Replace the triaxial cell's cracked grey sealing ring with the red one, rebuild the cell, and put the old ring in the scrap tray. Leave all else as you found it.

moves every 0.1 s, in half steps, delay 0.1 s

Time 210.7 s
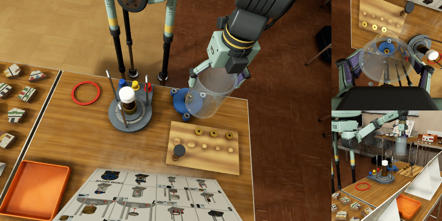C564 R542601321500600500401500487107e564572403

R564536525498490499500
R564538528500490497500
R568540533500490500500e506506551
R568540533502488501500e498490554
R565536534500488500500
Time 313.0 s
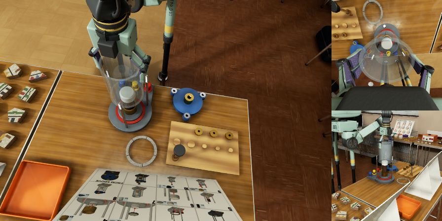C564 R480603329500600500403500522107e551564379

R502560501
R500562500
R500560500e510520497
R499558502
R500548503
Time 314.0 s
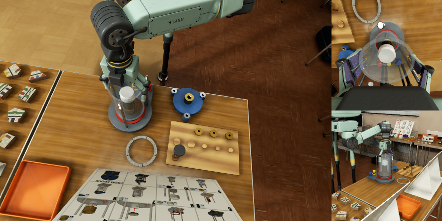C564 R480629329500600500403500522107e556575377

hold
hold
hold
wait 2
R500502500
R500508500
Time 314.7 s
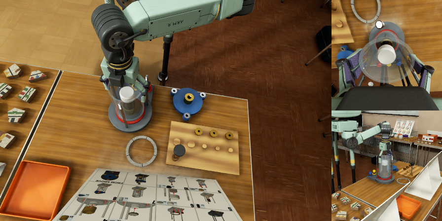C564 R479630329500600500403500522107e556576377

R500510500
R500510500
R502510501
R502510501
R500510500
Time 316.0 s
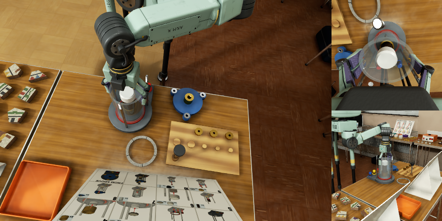C564 R480634329500600500403500522107e557578376

hold
hold
hold
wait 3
R500490500
R500478500
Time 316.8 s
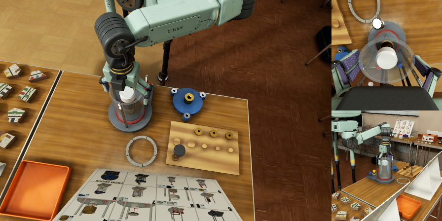C564 R480635329500600500403500522120e557578376

R500462500
R500450500
R500438500e489468507
R500428500
R503420500
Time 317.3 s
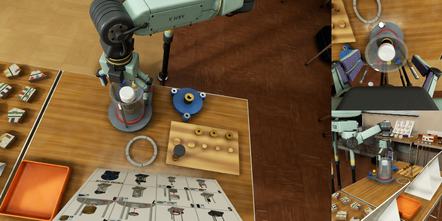C564 R480626329500600500403500522120e555573378

R510422503500500500490
R534444509
R557470515501500498479
R578490518501498498500e534516560
R586500520500496500476
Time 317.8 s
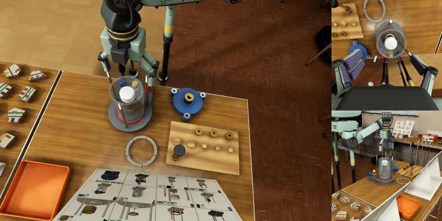C564 R486608331500600499402500522111e556569383

R595504522500496500500
R597504523500496500482e534532570
R597506523501494498500e524510583
R592506519501494498481e512494584
R590514518
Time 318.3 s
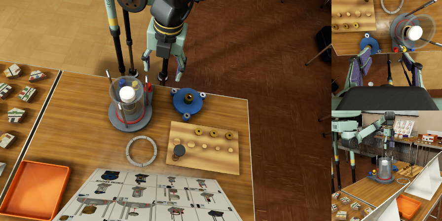C564 R510608337500600499402500518077e565575402

R580522518501496498491
R572542516501494498500e513530554
R563558517500494500495e504508562
R554572515498496499500e502510558
R544576512500496497500
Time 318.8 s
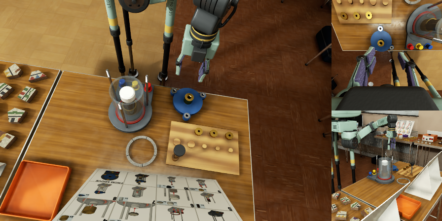C564 R530617341499600500401499514057e568580420

R528584507500494500500
R513588503500494500500
R503586502
R500578500498496499500
R498564499
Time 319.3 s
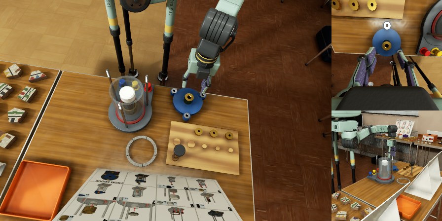C564 R537639343500600500401500510057e570590426

R497550498
R498536499
R500526500
R502518501
R502514501
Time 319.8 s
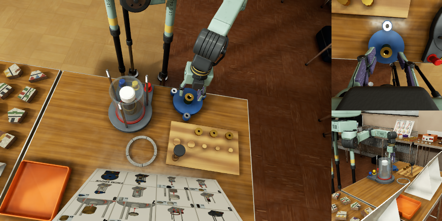C564 R537651343500600499400500509057e571597426

R500508500
hold
hold
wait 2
R500510500500500500497
R500522500500500500494
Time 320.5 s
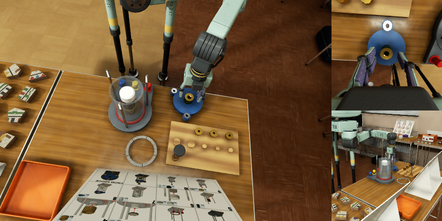C564 R537653343500600499400500509057e571598427

R500532500
R500532500500500500497
R500532500
R498526499
R498516499
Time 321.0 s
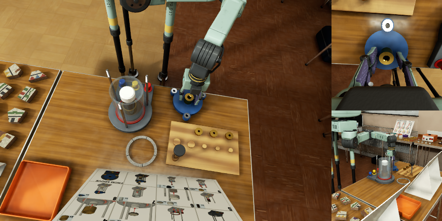C564 R537660343500600500400500509049e571601426

hold
hold
R500500500500500500478
hold
hold
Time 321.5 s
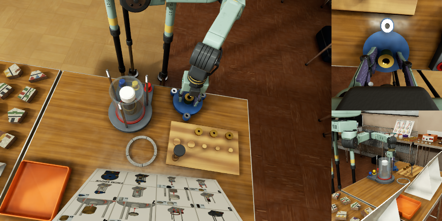C564 R537663343500600499400500509047e571602426

hold
hold
hold
hold
hold
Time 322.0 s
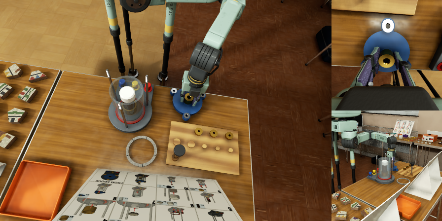C564 R537662343500600500400500509035e571602426

R500492500
R500482500
R501468498
R503456500
R503442500
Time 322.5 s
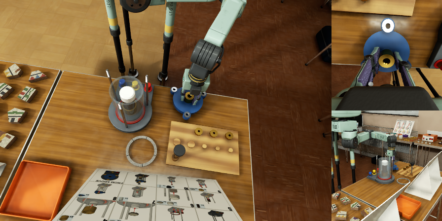C564 R537659342500600500400500509035e571601426

R503434500
R501428498
R500428500
R500424500
R500422500
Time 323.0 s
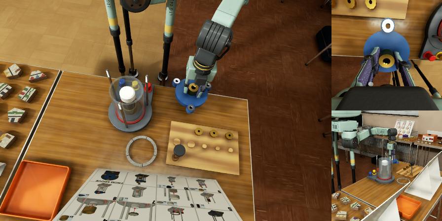C564 R537642342500600500400500509035e571593426

R498424499
R497424500
R497426500
R499424502e488458496
R497424500
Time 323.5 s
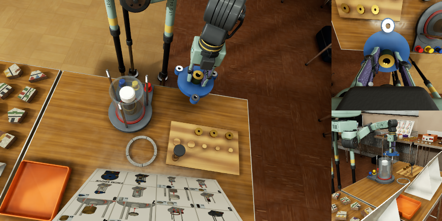C564 R537623342500600500400500509035e569584425

R493426499
R484434495
R472446493
R459454490
R449462487e487462472
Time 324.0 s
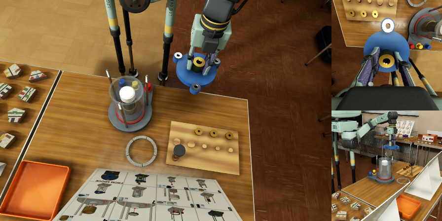C564 R532607341500600500400500509035e566574421

R438466484
R433470485e490480451
R431476484e494498439
R433482485
R430488485e489494440
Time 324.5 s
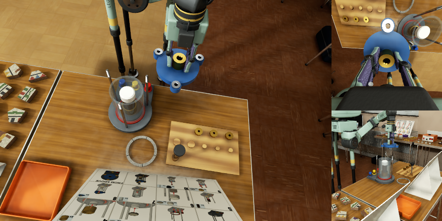C564 R516600337500600500400500509035e564568410

R430492485
R430496482e484498436
R430498482
R428496484
R432494486
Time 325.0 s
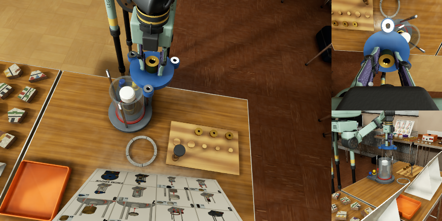C564 R498600333500600500400500508035e560567395

R437494489500500500500
R446494488
R456494488
R462494490e482498468
R472496493e489510468
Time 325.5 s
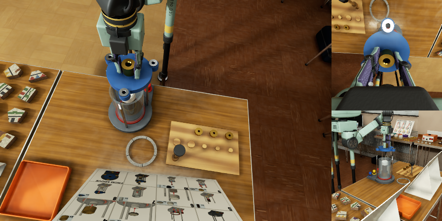C564 R483600330501600500400501508035e553561384

R481498498
R490500500e500510484
R496504502
hold
hold
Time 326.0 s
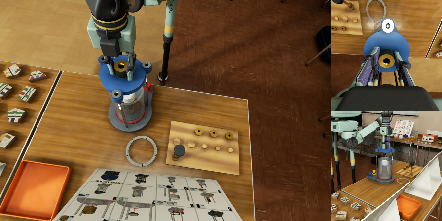C564 R479601329500600500400500509035e551564378

hold
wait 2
R500502500
R500510500
R500516500
R502516501
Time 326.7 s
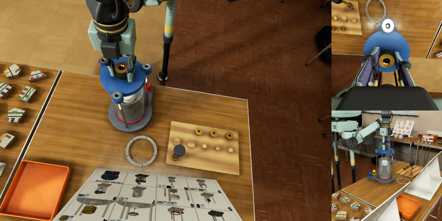C564 R479603329500600500400500509035e551565378

R502514501
R500510500
R500506500
R500506500
R500506500
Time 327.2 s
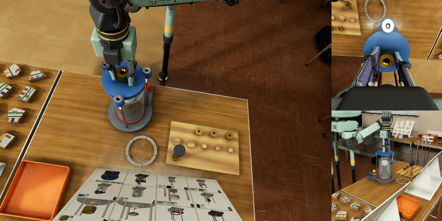C564 R479607329500600500400500509035e553567378

R500504500
R502504501
R502504501
R502506501
R500504500
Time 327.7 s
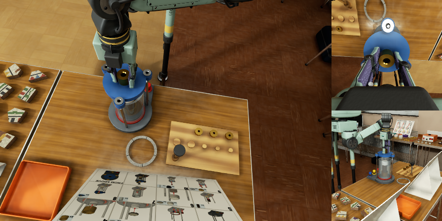C564 R480610329500600500400500509035e553568378

hold
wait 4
R499498502
R499502502
R499504502
R500504500
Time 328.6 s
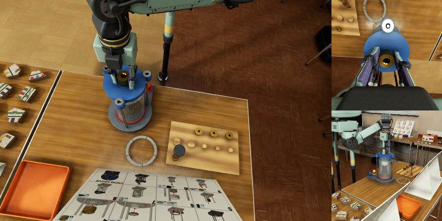C564 R480612329500600500400500509035e553569378

R500504500
R500504500e500498503
R500502500
R500500500
R500498500
